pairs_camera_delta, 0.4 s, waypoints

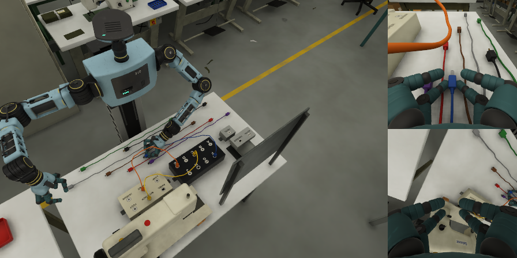R -557 268 998, 19 61 77, 30 -79 54, 20, tips 19 -19 109, 19 18 108, -19 21 131, -19 -21 131. L -278 147 1421, -71 70 9, -61 -68 41, 24, tips 19 20 109, 19 -20 109, -19 -14 131, -19 14 131. Base. Camera 1306, 6 -55 -83

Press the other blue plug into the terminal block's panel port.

R: position x=+0 y=+0 z=+0 rotation rx=-0.1 ry=-0.1 rz=+0.0 grip=+1 thumb thumb_x=+0 thumb_y=+0 thumb_z=+0 index index_x=+0 index_y=+0 index_z=+1 middle middle_x=+0 middle_y=+0 middle_z=+0 ring ring_x=+0 ring_y=+0 ring_z=+0 | L: position x=+9 y=-11 z=-2 grip=-1 thumb thumb_x=+0 thumb_y=+0 thumb_z=+0 index index_x=+0 index_y=+0 index_z=+0 middle middle_x=+0 middle_y=+16 middle_z=-7 ring ring_x=+0 ring_y=-16 ring_z=-7 | base forward=+0 left=+0 turn_left=+0.0
